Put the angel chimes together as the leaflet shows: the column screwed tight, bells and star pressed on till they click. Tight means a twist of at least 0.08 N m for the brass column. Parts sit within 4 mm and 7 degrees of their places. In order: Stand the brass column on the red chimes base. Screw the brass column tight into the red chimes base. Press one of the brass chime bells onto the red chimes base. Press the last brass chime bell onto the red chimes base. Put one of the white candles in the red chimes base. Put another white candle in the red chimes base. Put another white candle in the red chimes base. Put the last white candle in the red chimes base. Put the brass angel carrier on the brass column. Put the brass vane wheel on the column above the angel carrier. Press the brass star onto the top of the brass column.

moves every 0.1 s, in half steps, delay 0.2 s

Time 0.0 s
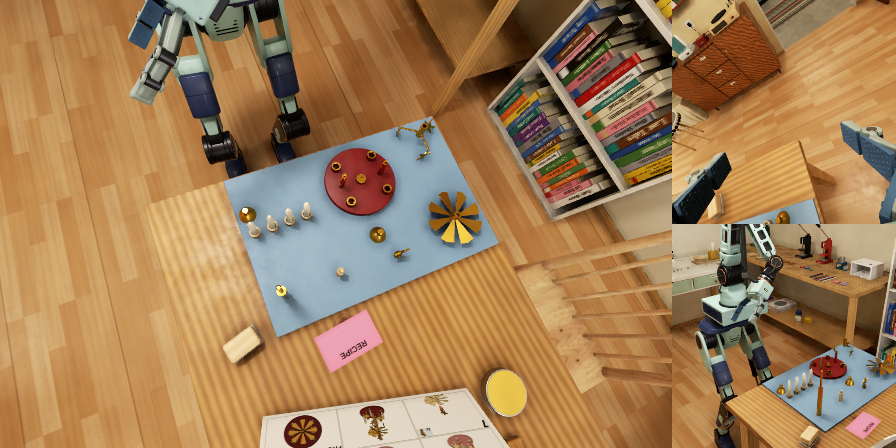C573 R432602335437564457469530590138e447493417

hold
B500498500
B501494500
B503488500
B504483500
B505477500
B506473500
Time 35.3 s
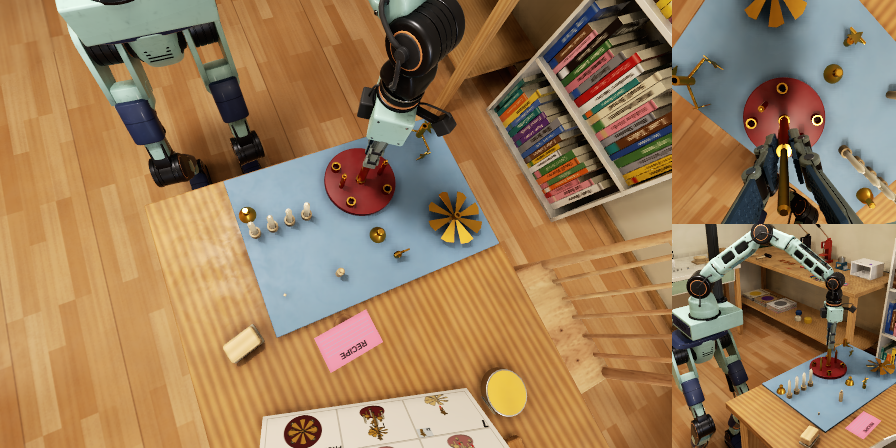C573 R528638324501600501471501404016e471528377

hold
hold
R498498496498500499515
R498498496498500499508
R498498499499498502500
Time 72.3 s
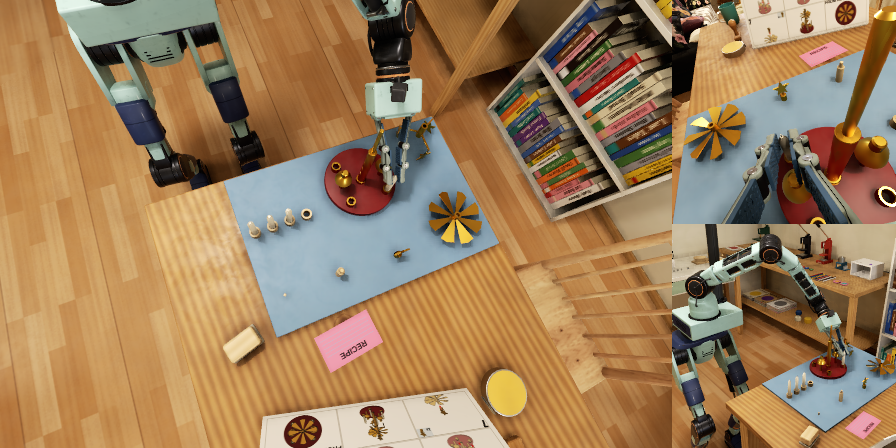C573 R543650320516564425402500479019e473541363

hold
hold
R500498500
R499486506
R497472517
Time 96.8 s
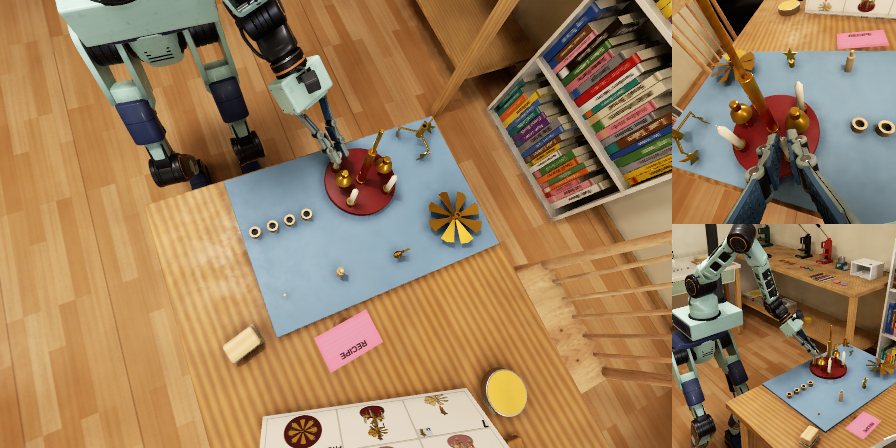C573 R512650332553570451432500426013e440524345

hold
hold
R494486506
R489468510
R489454510
R498450508501498498500
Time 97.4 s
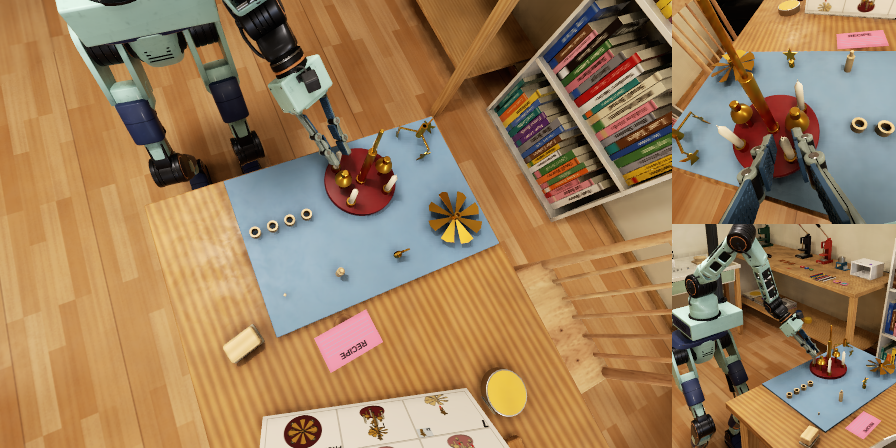C573 R512649332553570451432500426024e440523346

R521458508501496498500
R545470511498496499508
R572484525498494499500
R587496539498492499500
R591506546497492498500
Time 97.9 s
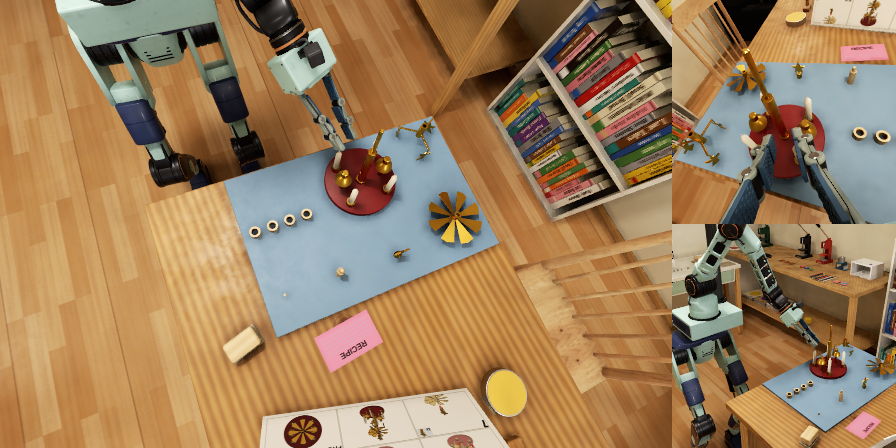C573 R515637335554569452434500425027e436514355

R591510551498492496500
R591514555498492496500
R588516556498490496500
R584520554498490496500
R575522543498492496500
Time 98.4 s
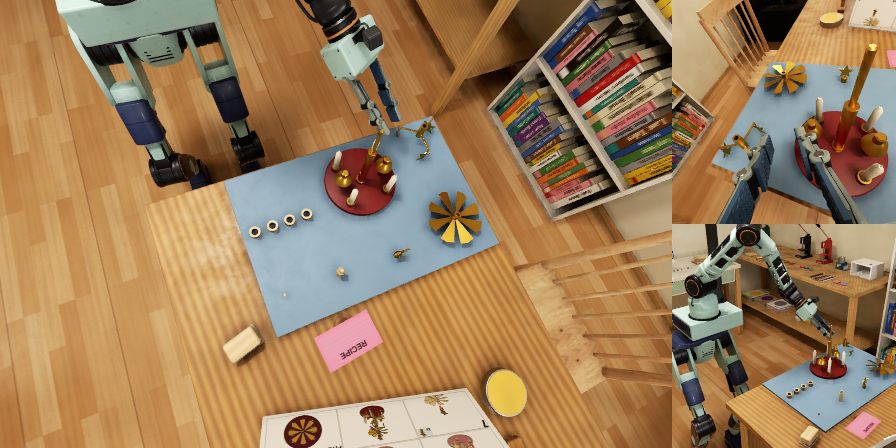C573 R540638347559567455439500420032e452522357

R559522534499492497500
R539518521499494497500
R518508509499496497500
hold
hold
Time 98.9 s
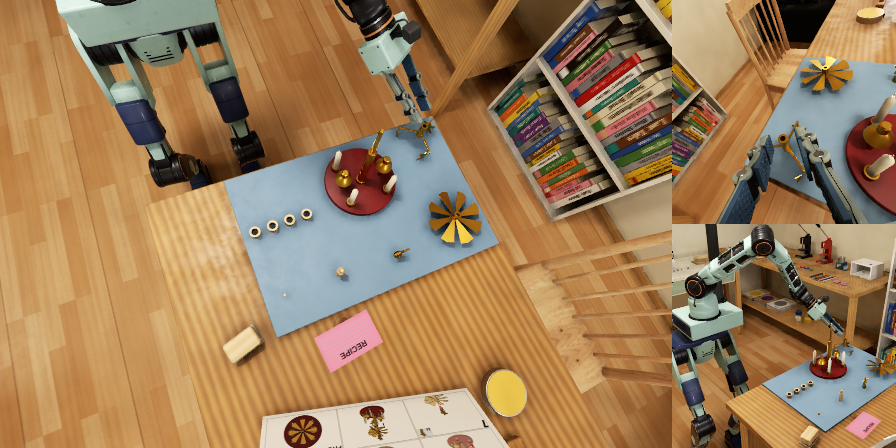C573 R558644358563565458445499416032e464532360

hold
R505508496
R511518490
R513530489
R514536492e520530498
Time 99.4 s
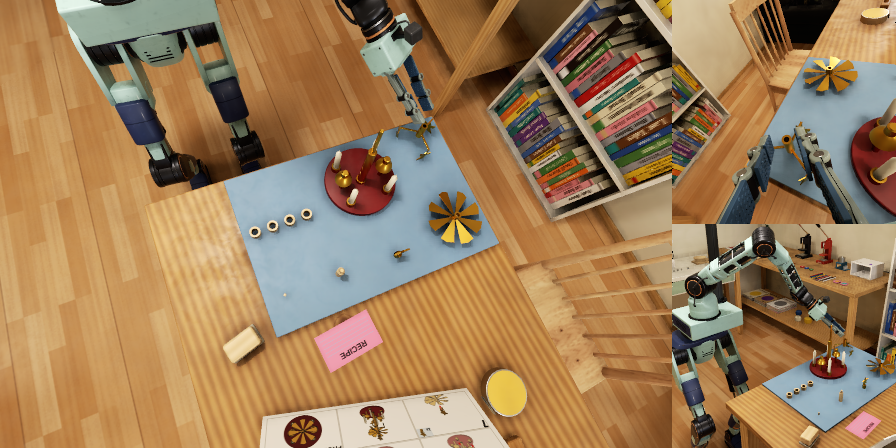C573 R559645358564565459446500416032e465534359

R513534494
R509524494
R503514495
R503506499
hold
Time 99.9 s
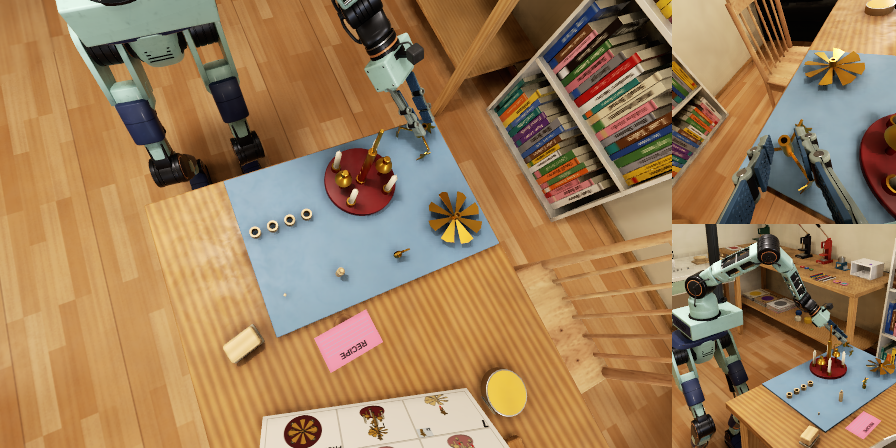C573 R563653356564565459446500416032e469541358

R500502500
R500502500500500500468
hold
R500500500
hold
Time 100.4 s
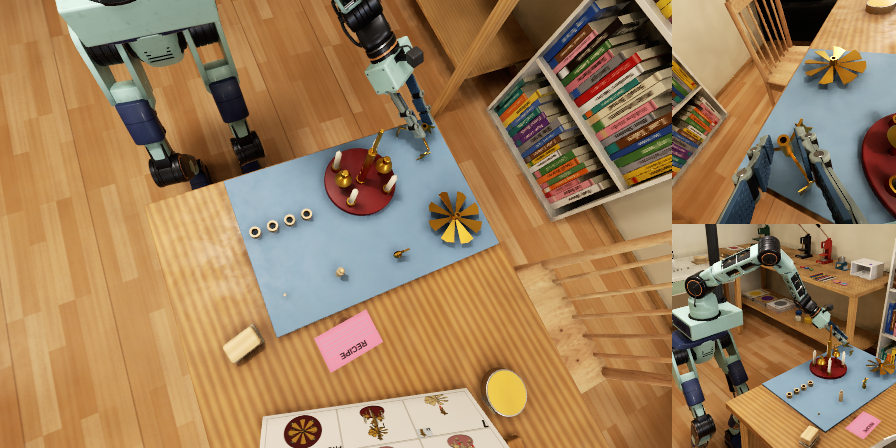C573 R563654355564565459446500416031e470542358

hold
hold
hold
hold
R500488500
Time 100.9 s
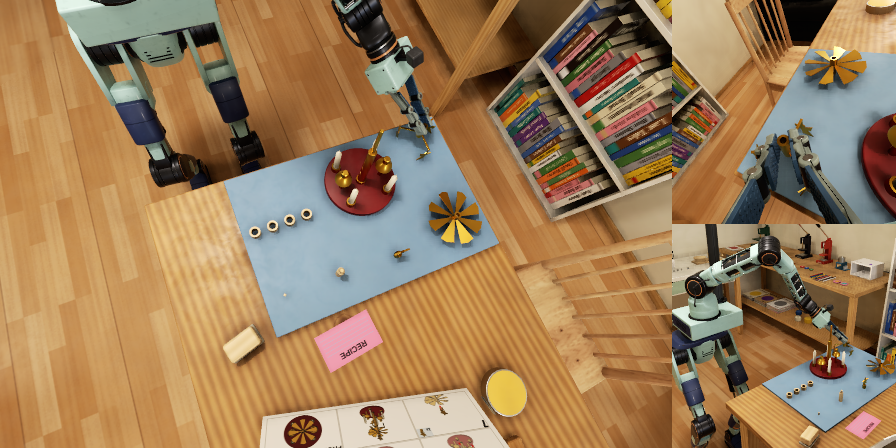C573 R563654355564565459446500416015e470542358

R498472499
R496446495500502500500
R494422491500504500500
R486406484500506500500
R477404479500506500500
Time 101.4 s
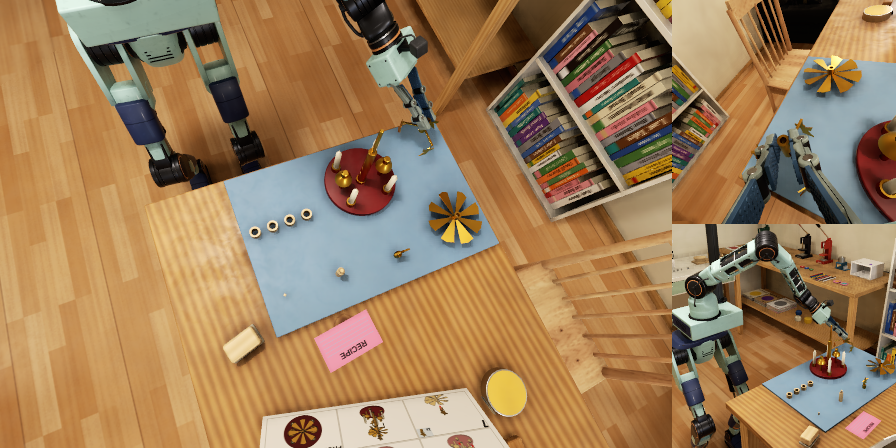C573 R563645355564564458445500416015e467537359

R474404473500506500500
R471402471500506500500
R466406468500506500500
R464408464500506500500
R460414462500506500500
